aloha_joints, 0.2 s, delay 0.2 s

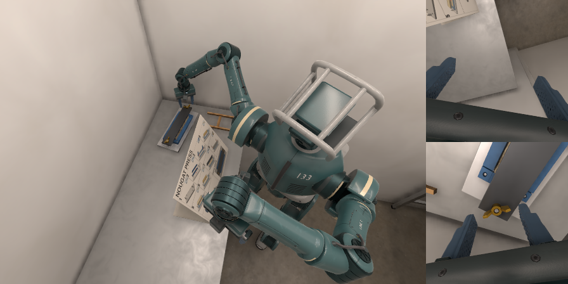R joints 49 135 -106 88 -51 50 -129, -26 -686 101, -1 0 -100, 89 -45 0, 59. L joints 122 2 -77 64 -65 115 -109, 415 -28 455, 0 0 -100, 0 100 0, 110. Torso joints 447. Base. Camera 549 47 1073, -41 -37 -83, -67 74 0
[2.124, 0.036, -1.341, 1.118, -1.139, 2.005, -1.898, 1.00, 0.853, 2.356, -1.853, 1.544, -0.897, 0.872, -2.248, 0.54, 0.447, 0.000, 0.000, 0.000]

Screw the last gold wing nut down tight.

[2.124, 0.036, -1.341, 1.118, -1.139, 2.005, -1.898, 1.00, 0.785, 2.467, -1.679, 1.625, -0.888, 1.021, -2.336, 0.76, 0.447, 0.000, 0.000, 0.000]
